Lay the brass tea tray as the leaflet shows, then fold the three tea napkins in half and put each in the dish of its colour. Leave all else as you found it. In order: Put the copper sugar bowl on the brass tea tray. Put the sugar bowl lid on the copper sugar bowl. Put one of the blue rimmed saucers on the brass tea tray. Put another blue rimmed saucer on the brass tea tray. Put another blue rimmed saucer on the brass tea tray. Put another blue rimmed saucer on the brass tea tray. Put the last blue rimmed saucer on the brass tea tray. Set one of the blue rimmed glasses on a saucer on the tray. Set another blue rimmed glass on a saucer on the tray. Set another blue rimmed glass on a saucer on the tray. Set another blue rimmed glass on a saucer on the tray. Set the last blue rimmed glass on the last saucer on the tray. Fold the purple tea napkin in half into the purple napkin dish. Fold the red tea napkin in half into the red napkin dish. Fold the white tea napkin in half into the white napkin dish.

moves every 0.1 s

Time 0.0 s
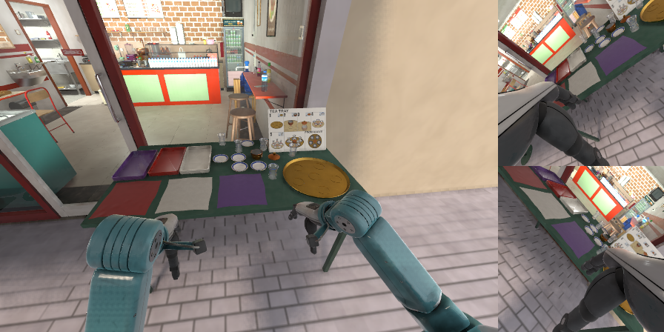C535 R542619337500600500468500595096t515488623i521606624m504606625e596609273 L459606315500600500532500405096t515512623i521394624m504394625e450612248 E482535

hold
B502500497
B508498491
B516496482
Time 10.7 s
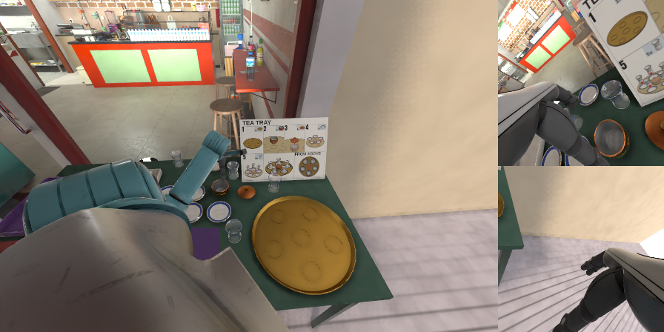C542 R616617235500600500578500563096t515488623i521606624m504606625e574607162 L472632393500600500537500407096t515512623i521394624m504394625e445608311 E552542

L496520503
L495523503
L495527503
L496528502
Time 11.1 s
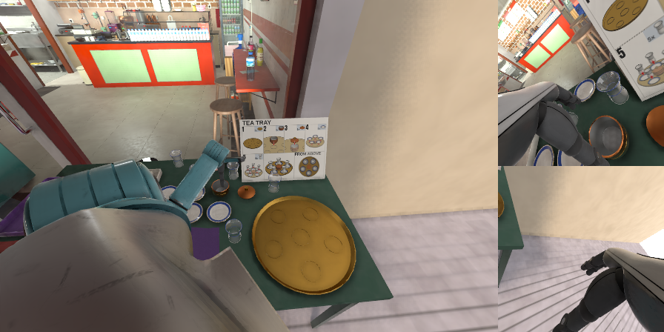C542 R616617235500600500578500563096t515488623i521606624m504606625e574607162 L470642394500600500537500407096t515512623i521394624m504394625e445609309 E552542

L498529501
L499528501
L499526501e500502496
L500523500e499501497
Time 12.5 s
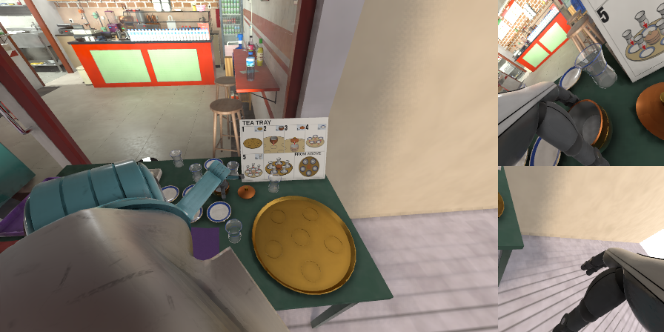C542 R616617235500600500578500563096t515488623i521606624m504606625e574607162 L469662395500600500537500407096t515512623i521395624m504394625e447611305 E552542

Lt500496501m500505500
Lt500494501i500506501m500505500
Lt500494500i500505500m500505500
Lt500495500i500505500m500505500
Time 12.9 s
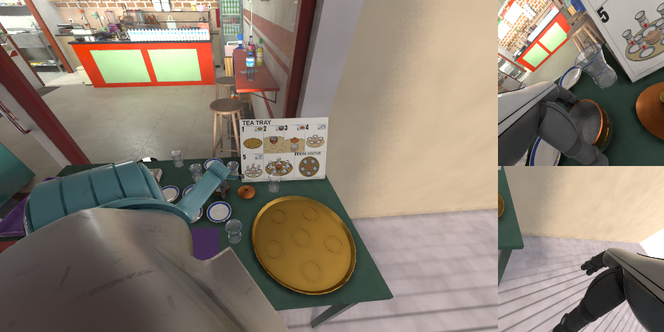C542 R616617235500600500578500563096t515488623i521606624m504606625e574607162 L469662395500600500537500407088t516505625i521402626m504401625e447611305 E552542

Lt500496500i500504500m500505500
Lt500495500i500504500m500505500
Lt500495500i500504500m500505500
Lt500495500i500504500m500505500
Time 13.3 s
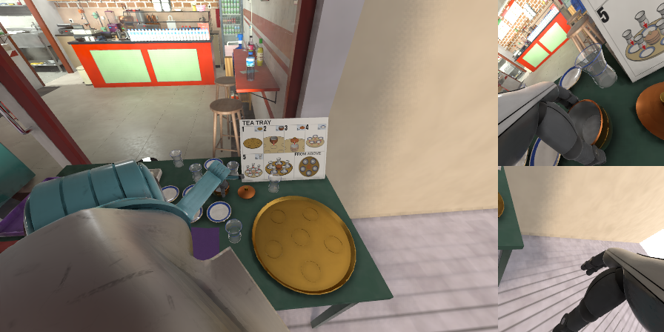C542 R616617235500600500578500563096t515488623i521606624m504606625e574607162 L469662395500600500537500407077t516499624i521408626m504407625e447611305 E552542

Lt499500500i500504500m500505500
Li500499500m500505500
Lt500497500i500501500m500501500
Lt500490501i500503500
Lt501485501i500508501m500502500
Lt501484501m500504500
Lt501486500i500509500
Lm500505500
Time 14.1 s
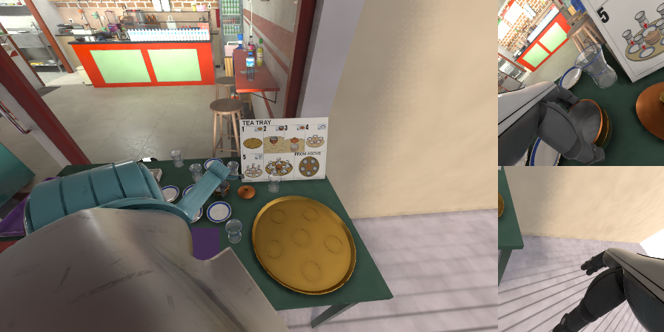C542 R616617235500600500578500563096t515488623i521606624m504606625e574607162 L469661395500600500537500407073t515497625i521409626m504409625e447611305 E552542

L500497500
L501491500
L501483500
L500477500
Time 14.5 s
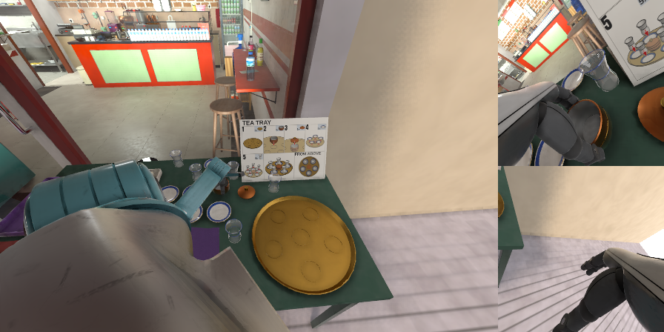C542 R616617235500600500578500563096t515488623i521606624m504606625e574607162 L470657394500600500537500407073t516497625i521409625m504410625e446611305 E552542

L501472500500501500500
L502467500
L509465495500504499500
L519468488500508499500
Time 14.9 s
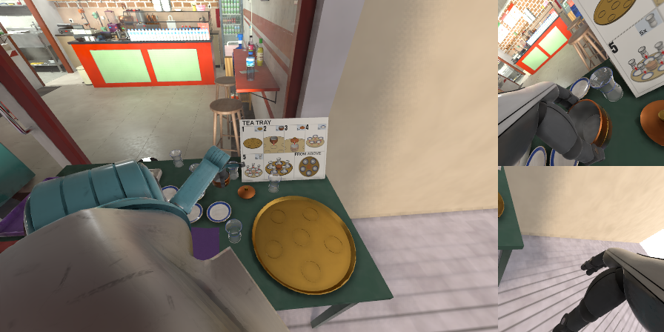C542 R616617234500600500578500563096t515488623i521606624m504606625e574607162 L472644393501600500533500406073t516497625i521409625m504410625e445610307 E552542

L527477482500511500500
L533487478500513500500
L536495476500514500500e500502495
L537498475499515500500
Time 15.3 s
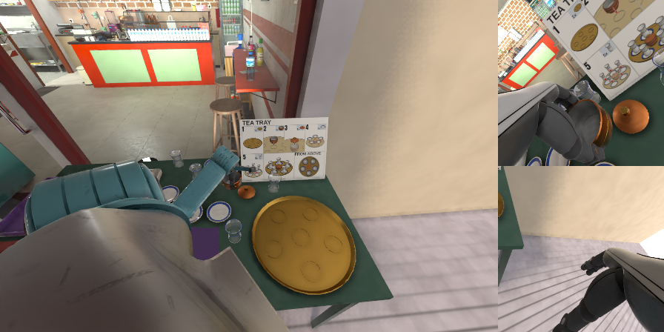C542 R616617235500600500578500563096t515488623i521606624m504606625e574607162 L486639384500600501515501401073t516497625i521409625m504410625e445610305 E552542

L537499475499515500500
L537498476500515500500
L537498476500515500500
L537498475500515499500
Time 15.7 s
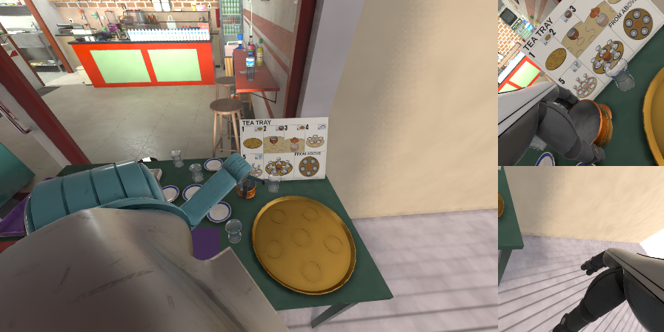C542 R616617235500600500578500563096t515488623i521606624m504606625e574607162 L501638374500600500493500400073t516497625i521409625m504410625e447612303 E552542

L536498474499515499500
L536498475499515500500
L537498476500515500500
L537499475500515500500
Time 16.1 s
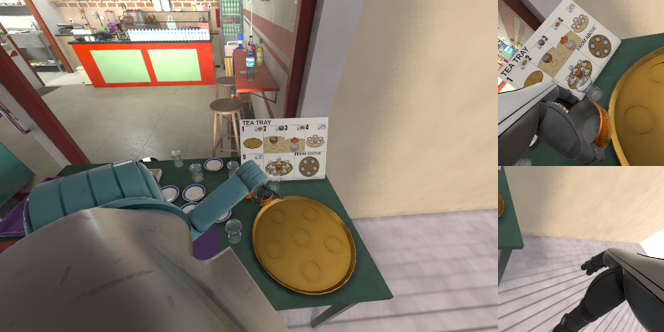C542 R616617235500600500578500563096t515488623i521606624m504606625e574607162 L517638364500600500472500404072t516497625i521409625m504410625e451613303 E552542

L536498475500515499500
L536498476500515499500e512500505
L536498476499515500500
L536499475499514500500
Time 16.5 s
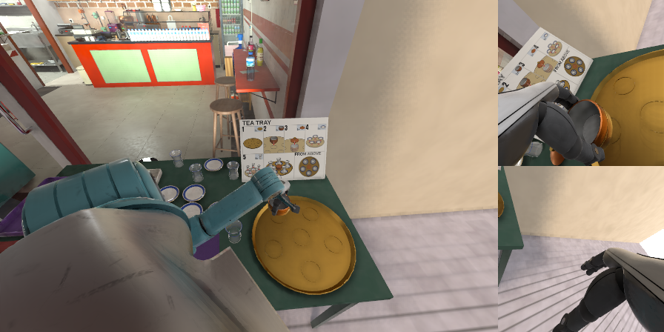C542 R616617235500600500578500563096t515488623i521606624m504606625e574607162 L532637354500600500452500412072t516497625i521409625m504410625e456613305 E552542

L536502475500514499500
L536506476500513499500
L532511478500510500500
L528516482500506500500
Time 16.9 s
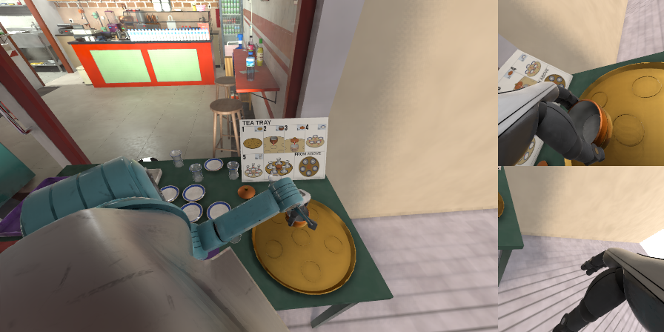C542 R616617235500600500578500563096t515488623i521606624m504606625e574607162 L546641345500600500439500421072t516497625i521409625m504410625e464614304 E552542

L521519486
L516519490
L511516493
L508512495
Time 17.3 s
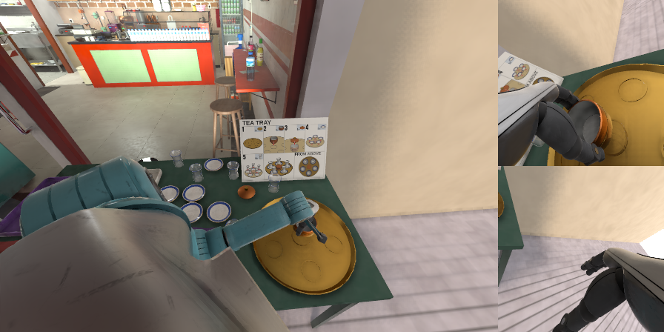C542 R616617235500600500578500563096t515488623i521606624m504606625e574607162 L552648341500600500438500422072t516497625i521409625m504410625e469615301 E552542

L505507496
L502503498
hold
L500500500
hold
L500500500
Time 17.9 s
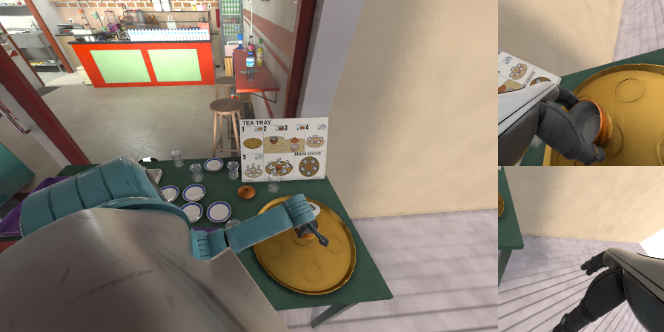C542 R616617235500600500578500563096t515488623i521606624m504606625e574607162 L553649340500600500438500422072t516497625i521409625m504410625e469616300 E552542

L500503500
L499506501
L499509501
L499511501
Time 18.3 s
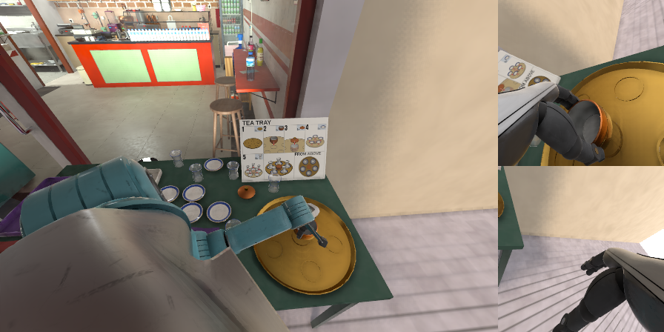C542 R616617235500600500578500563096t515488623i521606624m504606625e574607162 L553652340500600500438500422072t516497625i521409625m504410625e469616300 E552542

L499512500
L499513499
L499512500
L499511500
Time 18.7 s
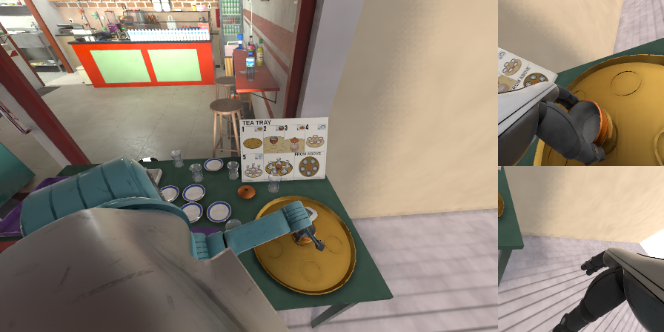C542 R616617235500600500578500563096t515488623i521606624m504606625e574607162 L553657340500600500438500422072t516497625i521409625m504410625e468616299 E552542

L500509500
L500508500
L500506500
L500504500
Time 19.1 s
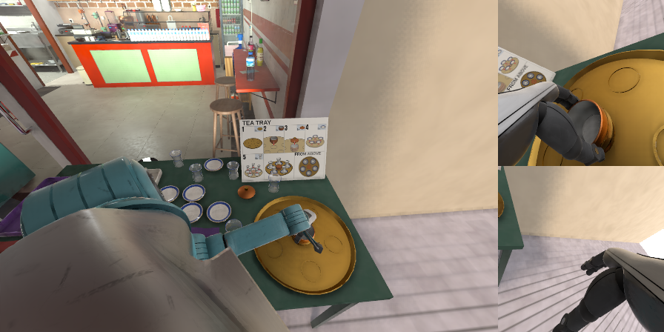C542 R616617235500600500578500563096t515488623i521606624m504606625e574607162 L553660340500600500438500422072t516497625i521410625m504410625e468616298 E552542

hold
hold
L500504500t501493501i500504501m500502500
Lt500499500i500499500m500499500
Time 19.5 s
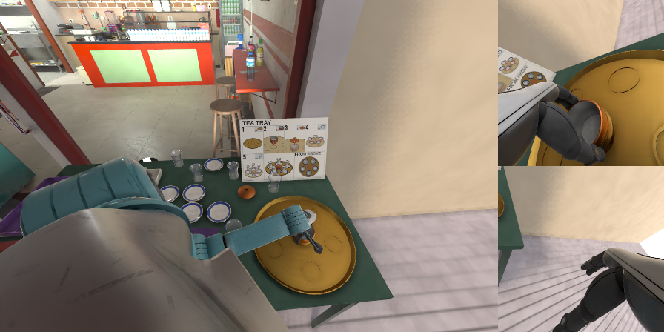C542 R616617235500600500578500563096t515488623i521606624m504606625e574607162 L553661341501600501438501422073t516498624i521410625m504410625e468616298 E552542

Lt500501500
L499502500t500501500i500498500m500498500
Lt500502500i500498500m500498500
Lt500502500i500497500m500497500
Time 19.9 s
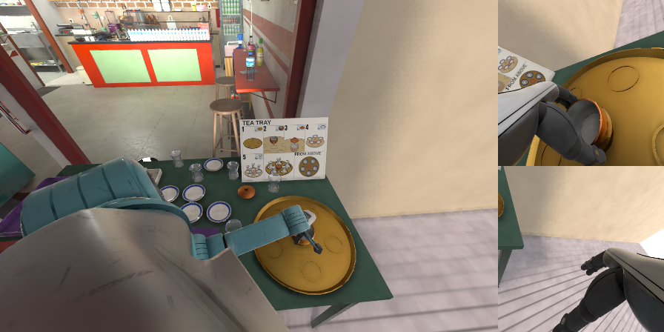C542 R616617235500600500578500563096t515488623i521606624m504606625e574607162 L553661340500600500438500422078t515500624i521407625m504408625e468616298 E552542

Lt500508500i500492500m500491500
Lt500510499i500489499m500488500
hold
hold
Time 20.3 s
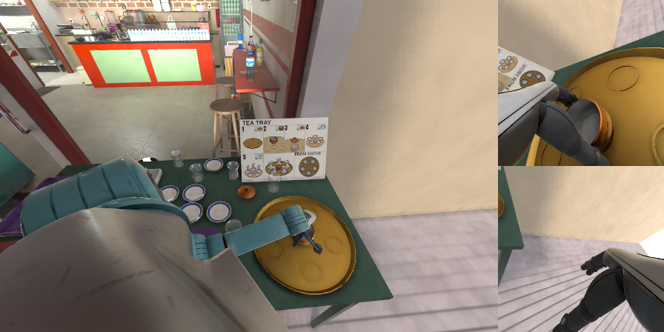C542 R616617235500600500578500563096t515488623i521606624m504606625e574607162 L553661340500600500438500422096t515510624i521396624m504396625e468616298 E552542

hold
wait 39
L500497500
L500491500
L500485500
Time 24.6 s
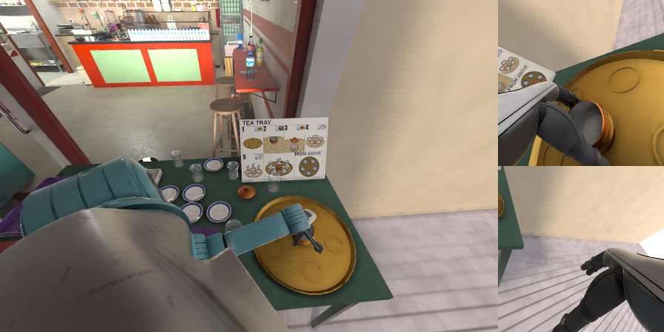C542 R616617235500600500578500563096t515488623i521606624m504606625e574607162 L553659340500600500438500422096t515511623i521396624m504396625e468616298 E552542

L500480500
L500475500
L500471501
L500471501e504498509
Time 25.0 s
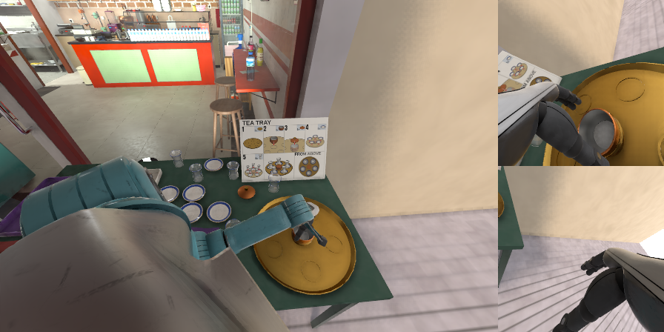C542 R616617235500600500578500563096t515488623i521606624m504606625e574607162 L553648340500600500438500422096t515511623i521396624m504396625e469616300 E552542

L500474500
L500482500
L500491500
hold
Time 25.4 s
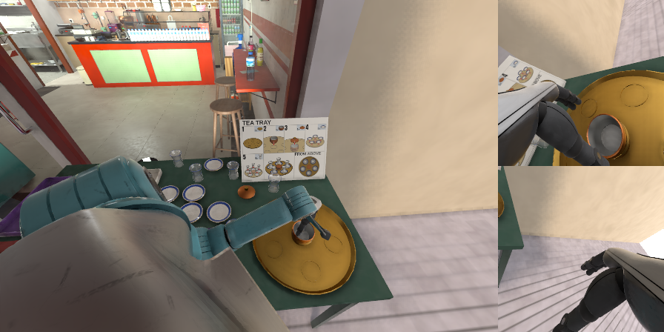C542 R616617235500600500578500563096t515488623i521606624m504606625e574607162 L553642340500600500438500422096t515511623i521396624m504396625e470615302 E552542

hold
hold
L494499506500499500500t500498501i500502501m500502500
L487496513500497500500t500495501i500505501
L481495520500495500500m500501500
